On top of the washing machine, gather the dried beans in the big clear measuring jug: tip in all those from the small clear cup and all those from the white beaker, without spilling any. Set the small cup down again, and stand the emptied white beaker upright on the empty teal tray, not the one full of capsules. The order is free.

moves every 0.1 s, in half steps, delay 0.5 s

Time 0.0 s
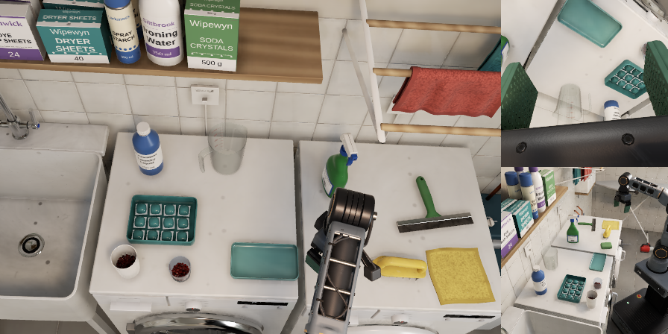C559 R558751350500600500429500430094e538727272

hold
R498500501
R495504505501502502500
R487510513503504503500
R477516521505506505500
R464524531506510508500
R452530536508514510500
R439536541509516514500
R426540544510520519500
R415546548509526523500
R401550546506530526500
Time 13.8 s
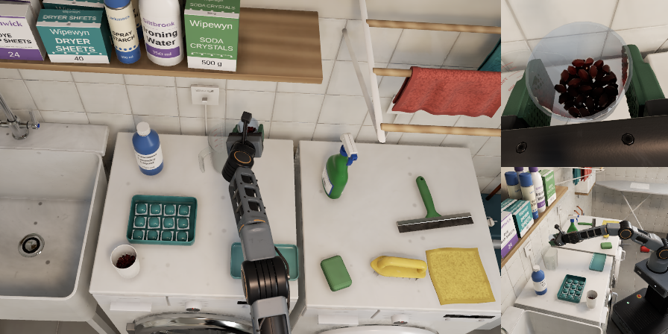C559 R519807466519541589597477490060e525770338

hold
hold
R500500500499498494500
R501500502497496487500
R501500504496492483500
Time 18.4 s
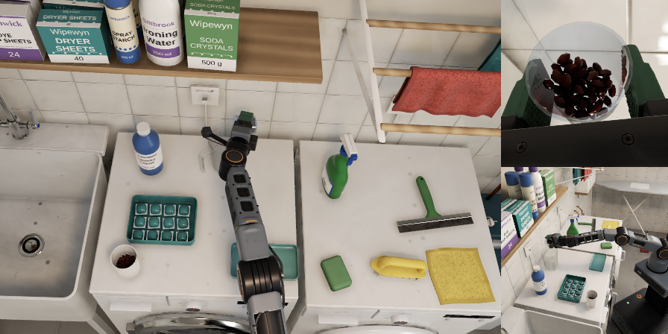C559 R515807472520530593505404529060e522781343

R498498500500496490500
R498498500500498490500
R496498501500498490500
R496500501501498488500
R496500499501498488500
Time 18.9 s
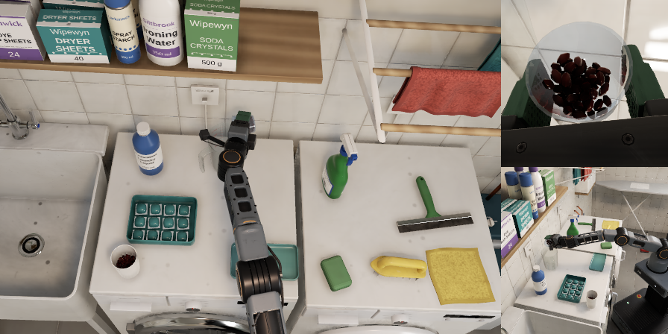C559 R514807472520527594495404529060e522781343

R496500499500496490500
R496498501500496490500
R498498501500498490500
R496500499500498490500
R494500499501498488500
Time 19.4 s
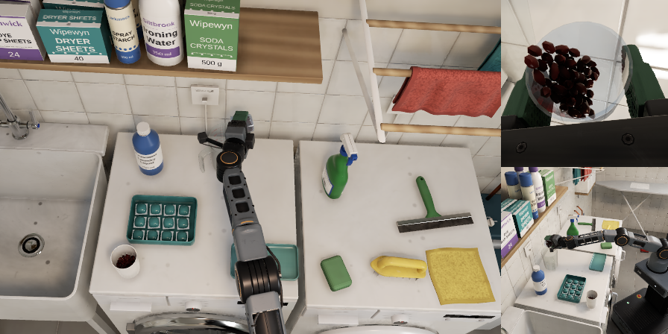C559 R513807472520525595484405528060e521782343

R496498499503498488500
R496498501503498488500
R496498499501498488500
R494498499500498490500
R494496499502498490500
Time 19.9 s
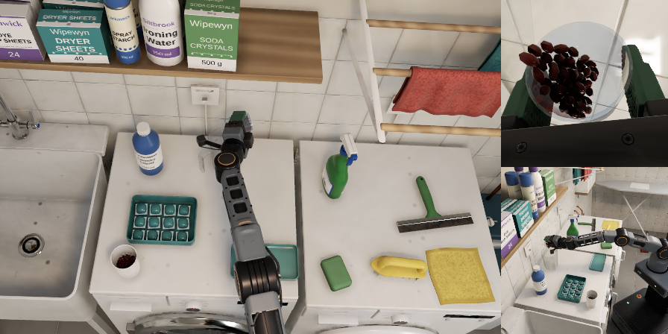C559 R512807472520523595475407527060e521782343

R496496499503498488500
R496496499503498488500
R496496499503498488500
R494496499503498488500
R494496499503498488500
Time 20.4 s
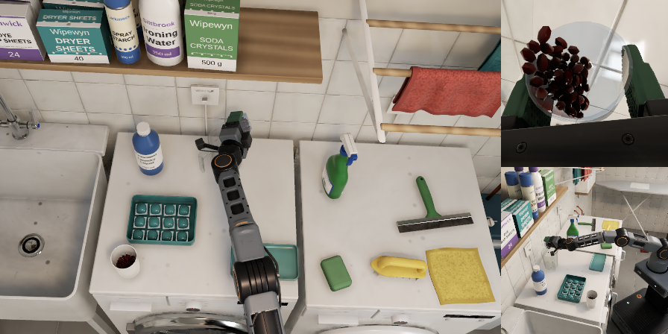C559 R511807472521519596464410526060e520782343

R496494499503498488500
R496494499503498488500
R496494499503500488500
R494494499501500488500
R494494499501498488500
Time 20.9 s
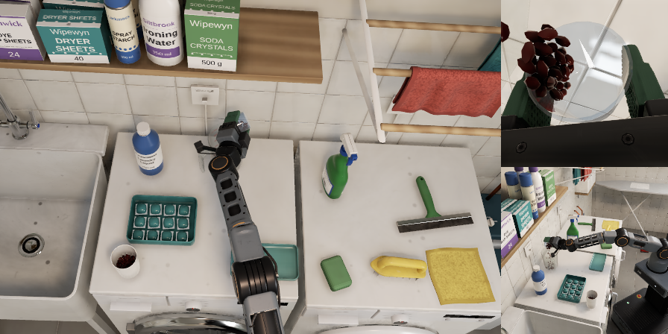C559 R510806472521515597454414523060e520782342

R496494499502498490500
R498496500501500494500
hold
hold
hold
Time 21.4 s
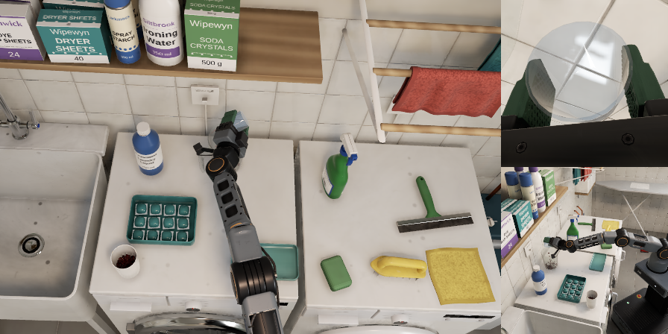C559 R509804472521510597445419521060e519782342

hold
hold
R500500500501500504500
R500498498500500508500
R503496497501502513500
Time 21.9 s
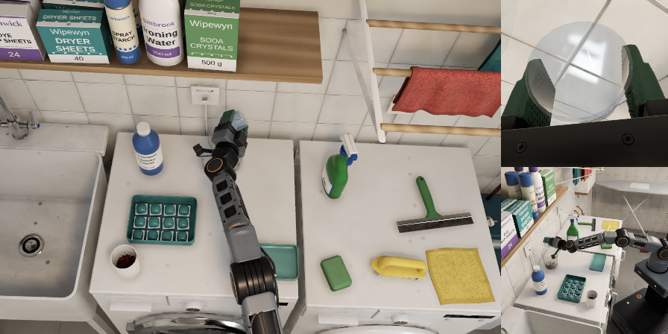C559 R508803471521509597441422520060e519782342

R503494495502502517500
R504494493501502521500
R504490491500502525500
R505490487501504529500
R506490485502504533500
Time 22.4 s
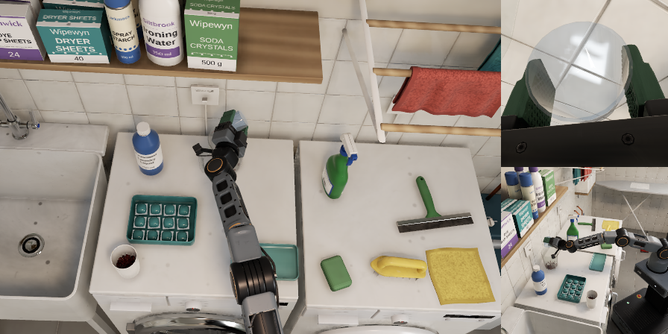C559 R508803471521509597444419520060e519781342

R504492482502504535500
R503490480502504535500
R502490474502506535500
R503490470500506535500
R502492466500506535500
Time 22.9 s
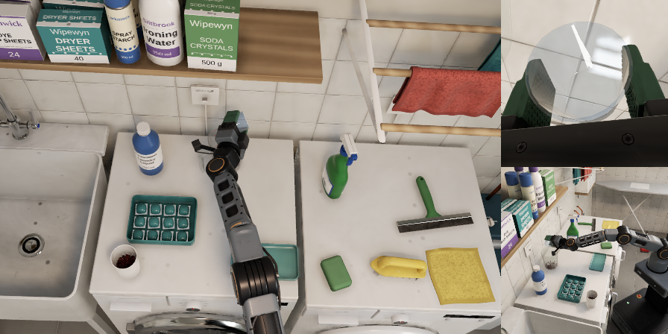C559 R509801469521512597464409519060e519776340

R499494463502506535500
R496498458502506535500
R495498452502506535500
R492500447500506535500
R489502444500506535500
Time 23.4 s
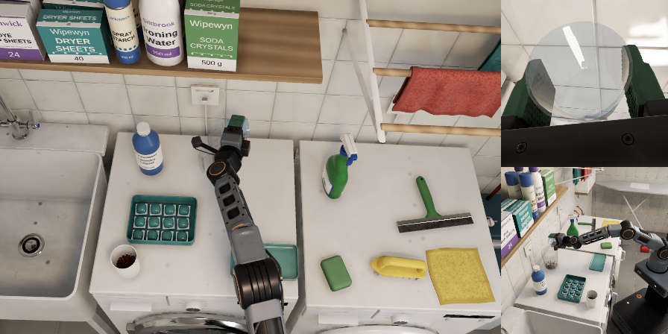C559 R510799462520518596497402519060e520767336

R487504441500506535500
R484508439500506535500
R479510433500506535500
R475512430500506535500
R472516428500506533500
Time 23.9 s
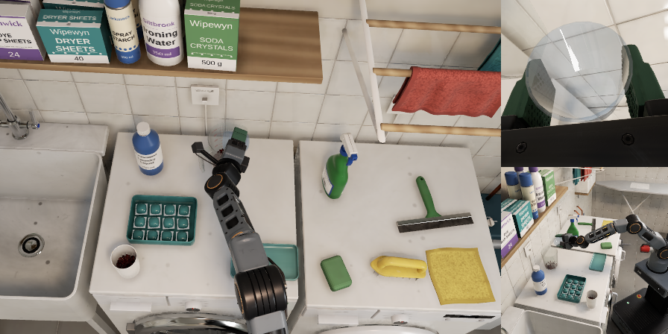C559 R508798450519523596529406517060e521755327

R468520425500506533500
R466522424500506535500
R466522424498506534500
R464524426498504534500
R462526425498504534500
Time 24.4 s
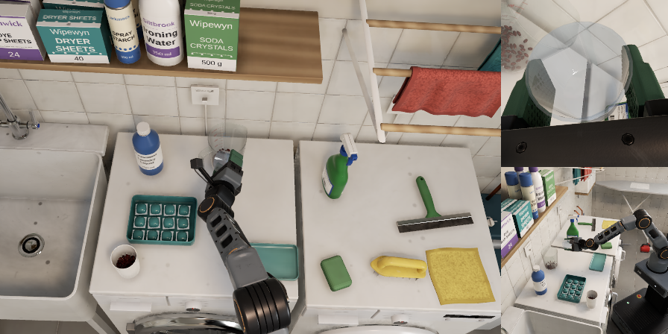C559 R503800432516527595559420514060e521745317

R462528427498506534500
R461530429499506533500
R462534434497506532500
R463534438496506534500
R466536443496508534500
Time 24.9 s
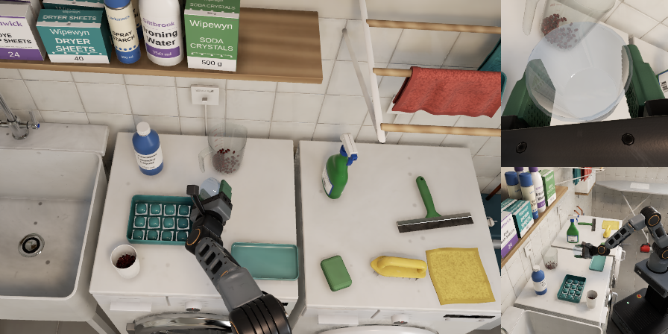C559 R494806412510532594581442510060e520738306

R468536445497508532500
R469540449495506530500
R470540454496504526500
R474540461497504522500
R477538466496502518500
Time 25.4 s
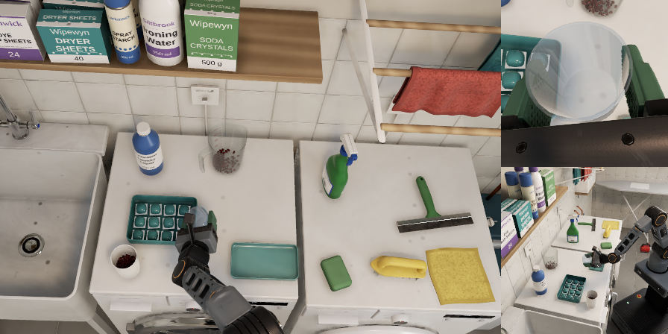C559 R484814394505536593595470506060e517736299

R480538471497500512500
R482540473498500508500
R485540478
R488540483500498502500
R489540485
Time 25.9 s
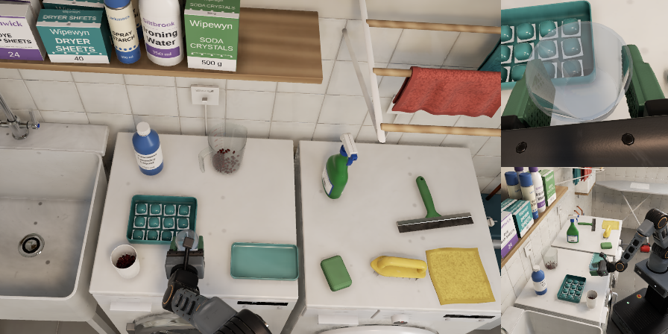C559 R477824382501540592600494502060e512737298

R493538488500496500500
R494536490
R496536493
R497534497
R497530497
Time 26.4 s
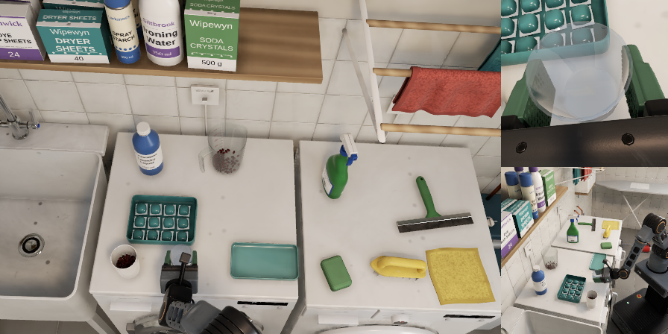C559 R472835376498541591600500502060e505741300

R499526498
R499524498
R500520500
R500516500
R500510500
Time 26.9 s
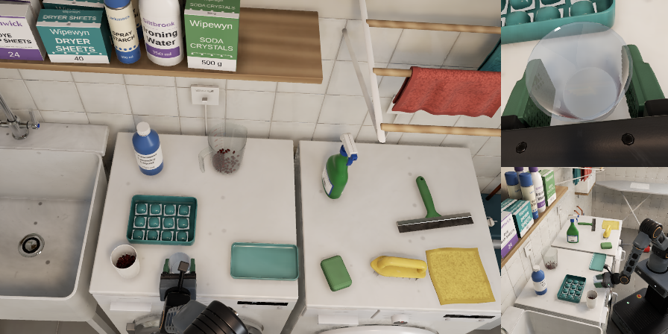C559 R471844374497541591600500504060e499746304

R500506500
hold
hold
R500500500500498500534
hold
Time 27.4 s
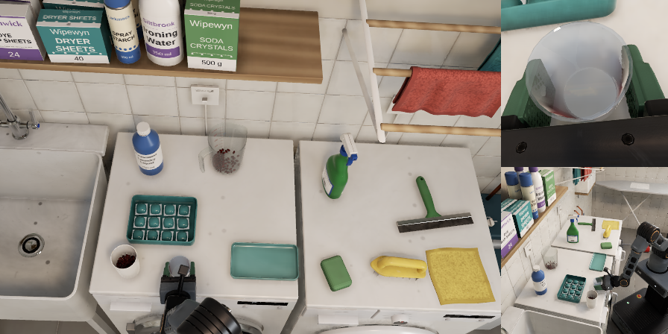C559 R471850373497541591600500504060e496750307

hold
hold
hold
hold
hold
hold
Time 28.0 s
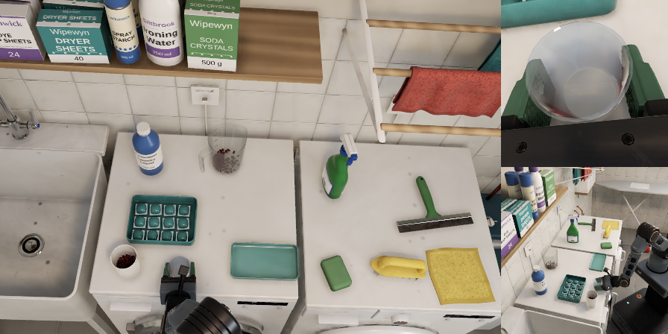C559 R471850373496541591600500505060e495751307

hold
hold
R501498494
R501496488
R501490478
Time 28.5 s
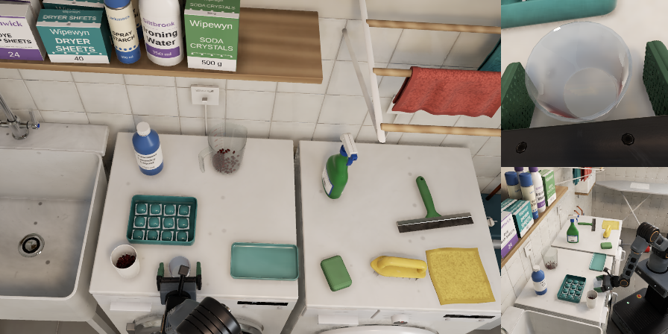C559 R471850373496541591600500505094e495751307

R499486469
R495482462502500500500
R492482457504500501500
R489480452504498501500
R483478451
R478478454504496499500
R470478460504494499500
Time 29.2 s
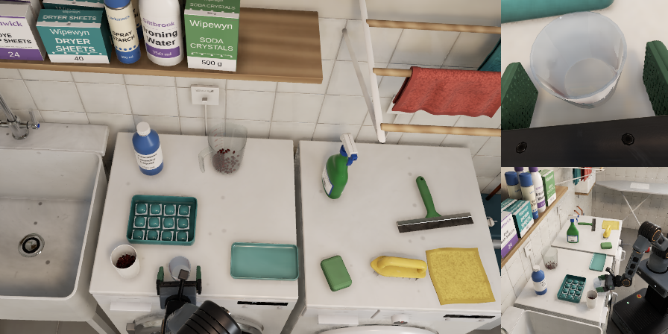C559 R471848369496541591600500505094e496749304

R465478465506494501500
R460480470506494501500
R455484475506494499500
R452484485506494499500
R448486492506492501500
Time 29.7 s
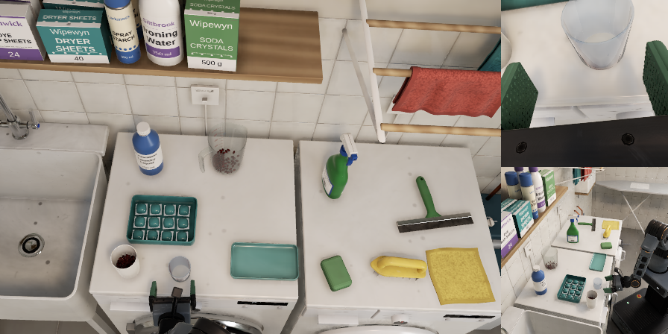C559 R467843357494538592600500507094e495745295

R449488500506492501500
R451490509506492501500
R453492516504492501500
R458496521504494501500
R463498524504494501500
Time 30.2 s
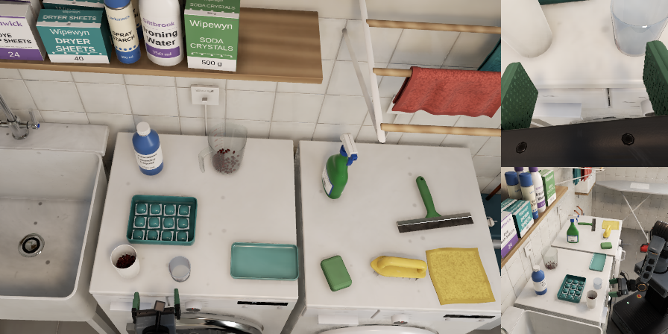C559 R456838349489533594599499512094e493744289

R469500526
R473500527502496500500
R477500527
R483502527502498500500
R490502524
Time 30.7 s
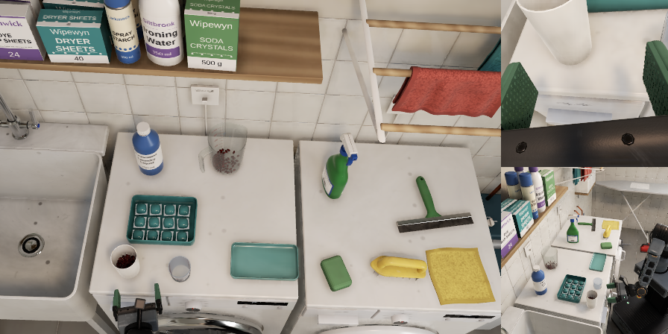C559 R443835352483528594598500518094e489747289

R493502521
R496502516
R498500510
hold
R500500500
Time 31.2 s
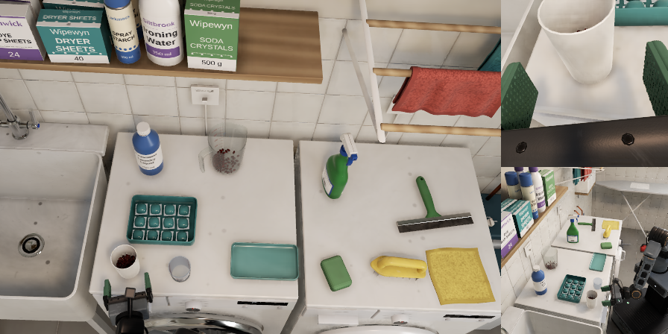C559 R437836359480526594598500521094e487750293

hold
hold
R499502504
R498506510
R496510518
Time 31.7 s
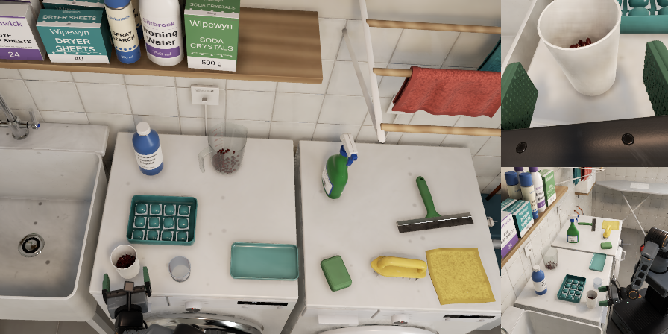C559 R436836362480526594598500521094e487752295

R496514524
R495516530
R495516532
R493514531
R493512529
R494510525
R495506521
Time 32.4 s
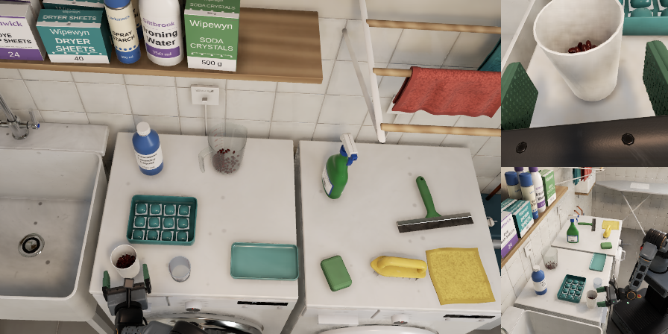C559 R435838366480526594598500521094e485754297

R499504514
R498502510
hold
hold
hold
